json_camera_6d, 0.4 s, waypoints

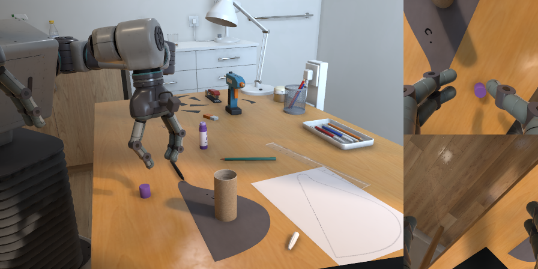R -308 -2 476, 4 93 36, 47 -34 81, 126, tips 0 -75 146, 12 74 147, -12 74 147. L -86 47 686, 11 96 27, -76 26 -59, 34, tips 0 27 146, 12 -25 147, -12 -25 147. Camera 390, -3 -93 -36
{"right": {"position": [-0.308, -0.002, 0.476], "rotation": [-0.880, -0.141, 0.454, 0.474, -0.337, 0.814], "gripper": 0.126, "thumb": [0.000, -0.075, 0.146], "index": [0.012, 0.074, 0.147], "middle": [-0.012, 0.074, 0.147]}, "left": {"position": [-0.086, 0.047, 0.686], "rotation": [0.635, 0.139, -0.760, -0.764, 0.258, -0.591], "gripper": 0.034, "thumb": [0.000, 0.027, 0.146], "index": [0.012, -0.025, 0.147], "middle": [-0.012, -0.025, 0.147]}}

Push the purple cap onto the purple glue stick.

{"right": {"position": [-0.308, -0.002, 0.476], "rotation": [-0.880, -0.142, 0.454, 0.474, -0.334, 0.815], "gripper": 0.126, "thumb": [0.000, -0.075, 0.146], "index": [0.012, 0.074, 0.147], "middle": [-0.012, 0.074, 0.147]}, "left": {"position": [-0.127, 0.072, 0.713], "rotation": [0.638, 0.255, -0.727, -0.770, 0.249, -0.588], "gripper": 0.036, "thumb": [0.000, 0.027, 0.146], "index": [0.012, -0.025, 0.147], "middle": [-0.012, -0.026, 0.147]}}
